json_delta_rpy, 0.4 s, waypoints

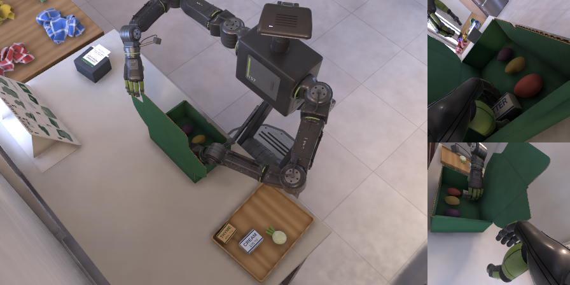R 413 -371 952, 5 6 -100, 62 78 8, 51, tips 15 14 124, 21 80 125, 4 80 125, -13 81 122, -28 82 110. L 440 -25 805, 18 -1 -98, 4 100 0, 44, tips 15 -17 124, 21 -76 125, 4 -76 125, -12 -77 121, -28 -79 110. Base. Camera 1019 652 2506, -36 -35 -87, -72 70 1

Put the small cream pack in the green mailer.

{"right": {"position": {"x": 0.0, "y": -0.1, "z": 0.0}, "rotation": {"roll": -0.1, "pitch": 0.0, "yaw": 0.0}, "grip": 0.54, "thumb": {"thumb_x": 0.1, "thumb_y": 0.1, "thumb_z": 0.0}, "index": {"index_x": 0.0, "index_y": -0.5, "index_z": 0.0}, "middle": {"middle_x": 0.0, "middle_y": -0.6, "middle_z": 0.0}, "ring": {"ring_x": 0.0, "ring_y": 0.2, "ring_z": 0.0}, "little": {"little_x": -0.1, "little_y": -0.2, "little_z": 0.0}}, "left": {"position": {"x": -0.3, "y": 0.7, "z": 45.8}, "grip": 0.45, "thumb": {"thumb_x": -0.1, "thumb_y": -0.1, "thumb_z": 0.0}, "index": {"index_x": 0.0, "index_y": -0.1, "index_z": 0.0}, "middle": {"middle_x": 0.0, "middle_y": -0.1, "middle_z": 0.0}, "ring": {"ring_x": 0.0, "ring_y": 0.0, "ring_z": -0.2}, "little": {"little_x": 0.0, "little_y": -0.2, "little_z": 0.0}}, "base": {"forward": -0.2, "left": -0.1, "turn_left": 0.0}}
